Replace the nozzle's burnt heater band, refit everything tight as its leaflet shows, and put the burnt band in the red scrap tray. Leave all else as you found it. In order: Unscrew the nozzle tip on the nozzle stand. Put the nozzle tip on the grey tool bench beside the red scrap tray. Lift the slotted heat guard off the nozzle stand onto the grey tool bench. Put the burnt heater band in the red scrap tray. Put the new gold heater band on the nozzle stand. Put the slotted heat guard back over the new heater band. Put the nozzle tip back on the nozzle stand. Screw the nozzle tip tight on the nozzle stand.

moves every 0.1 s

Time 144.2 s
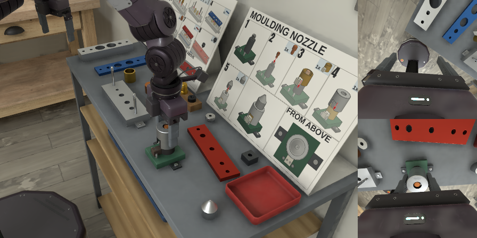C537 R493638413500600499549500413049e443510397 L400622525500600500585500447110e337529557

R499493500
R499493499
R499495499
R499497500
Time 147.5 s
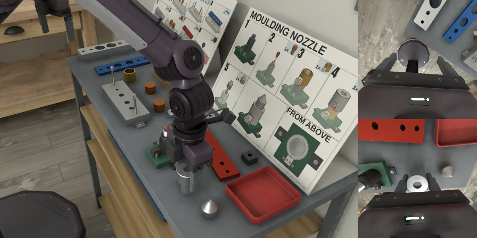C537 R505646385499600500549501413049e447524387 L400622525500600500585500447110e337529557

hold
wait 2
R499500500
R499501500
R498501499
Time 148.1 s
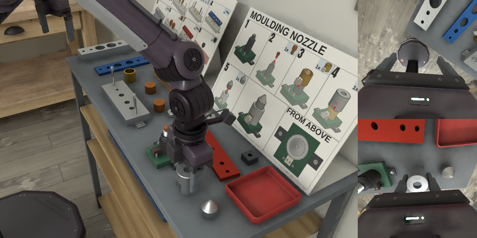C537 R505646385499600500549501413049e447524387 L400622525500600500585500447110e337529557

R498500499
R498500500
R498501500
hold
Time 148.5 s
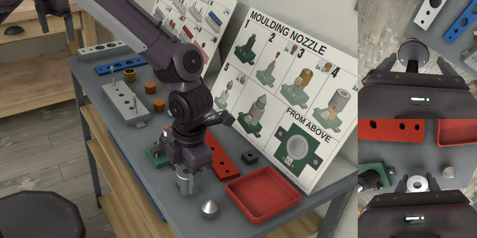C537 R505647385499600500549501413049e447525387 L400622525500600500585500447110e337529557

R499500500
R499500500
R499501500
hold
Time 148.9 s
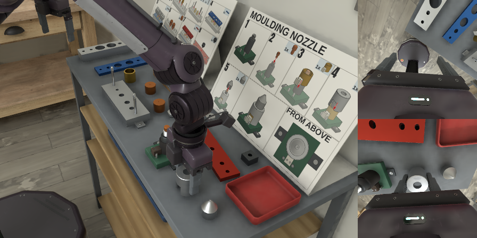C537 R505648385499600500549501413049e447525387 L400622525500600500585500447110e337529557

R499500499
R498500499
R498501500
hold
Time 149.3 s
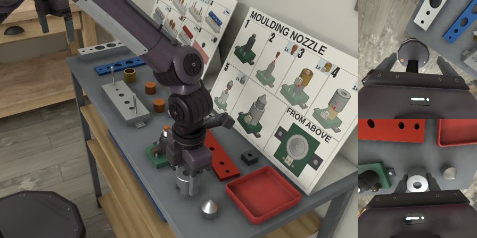C537 R505648385499600500548501413049e448526387 L400622525500600500585500447110e337529557

R499500500
R499499500
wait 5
R499499500500500500515
R499499500500500500513
hold
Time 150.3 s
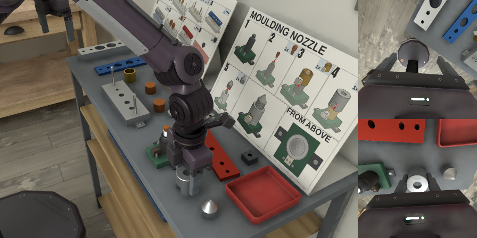C537 R505648385499600500548501413049e448526387 L400622525500600500585500447110e337529557

hold
hold
hold
hold
hold
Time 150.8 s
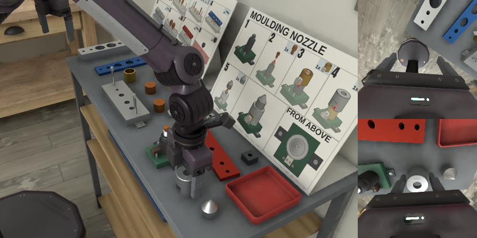C537 R505648385499600500549501413062e448526387 L400622525500600500585500447110e337529557

R498495500
R498490500
R498483499
R498477499500499499500
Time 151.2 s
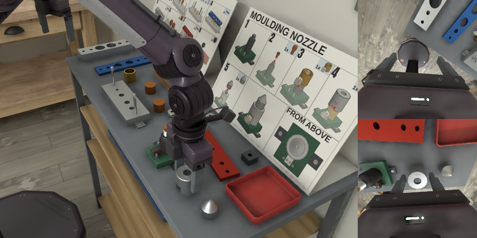C537 R505644385499600500549501413062e446523387 L400622525500600500585500447110e337529557

R499472500
R498470501
R496472505
R493476511500500500503
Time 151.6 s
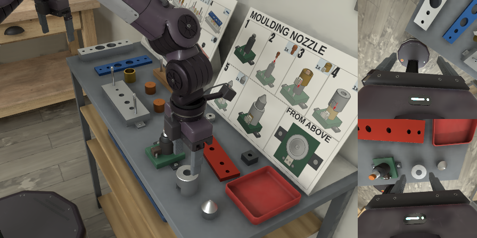C537 R504631387500600500549500413062e441516388 L400622525500600500585500447110e337529557

R491480517
R489484522
R487489525
R487494526500500500495
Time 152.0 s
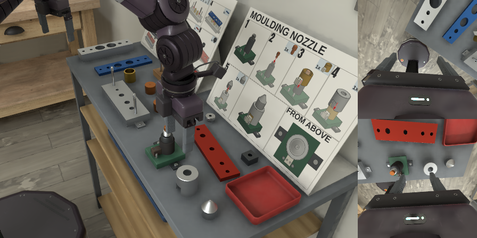C537 R499625397500600500549500413065e436511389 L400622525500600500585500447110e337529557

R487497527
R486499528
R487500525
R489500521
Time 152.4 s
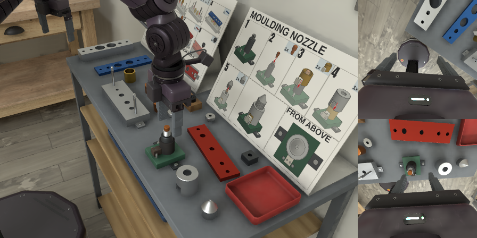C537 R494625409500600500549500413059e434509390 L400622525500600500585500447110e337529557

R492500515
R494500510
R496500505
hold
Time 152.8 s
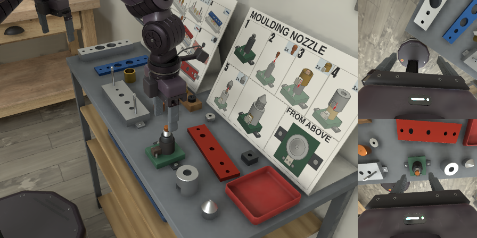C537 R492625413500600500549500413059e434509390 L400622525500600500585500447110e337529557

R499499500500500500503
hold
hold
R498499499500500500496
hold
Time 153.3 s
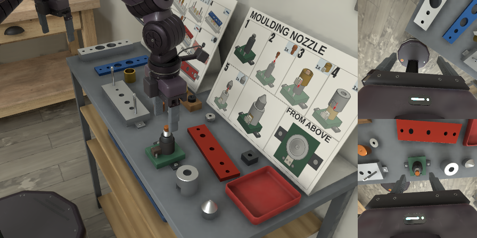C537 R492625412500600500549500413062e434509390 L400622525500600500585500447110e337529557

hold
hold
hold
R499502500
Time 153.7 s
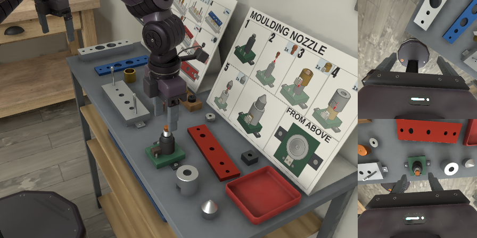C537 R492625412500600500549500413057e434509390 L400622525500600500585500447110e337529557

R500505500
R500510500
R500514500500501500497
R500517500501501500507
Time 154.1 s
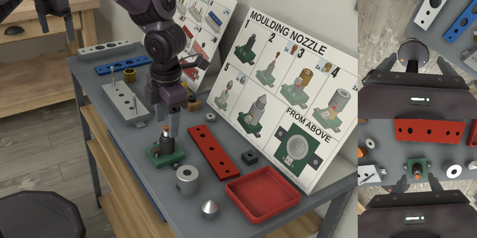C537 R493631413499600500549500413057e437512390 L400622525500600500585500447110e337529557

R500519499
R499520500
R499520500
R499518500
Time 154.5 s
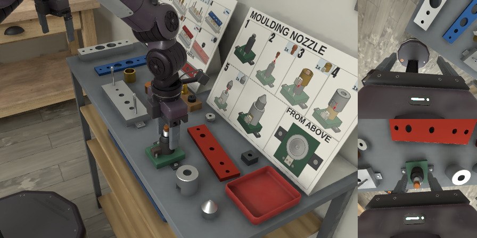C537 R493640413499600500549501413054e442517389 L400622525500600500585500447110e337529557

R498516500499500499496
R498511500
R499506499
R499503499501500500506
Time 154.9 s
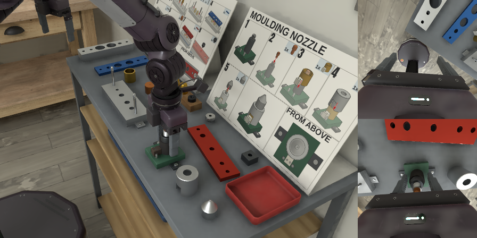C537 R493645413500600500549500413052e445520389 L400622525500600500585500447110e337529557

hold
R498499500500500500500
hold
hold
hold
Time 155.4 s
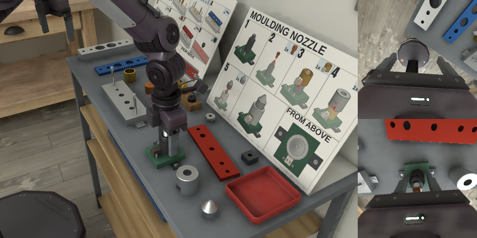C537 R493645413500600500549500413050e445520389 L400622525500600500585500447110e337529557

hold
R499499500500500500494
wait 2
R499499499500500500494
Re500504497
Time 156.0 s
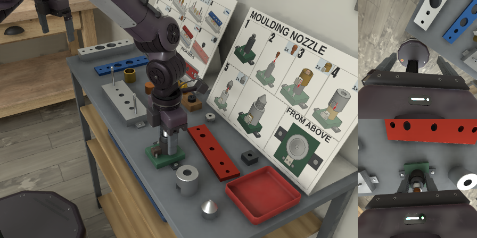C537 R493645413500600500549500413039e446520389 L400622525500600500585500447110e337529557

R498499500500500500494
hold
hold
hold
R499499499500500499494
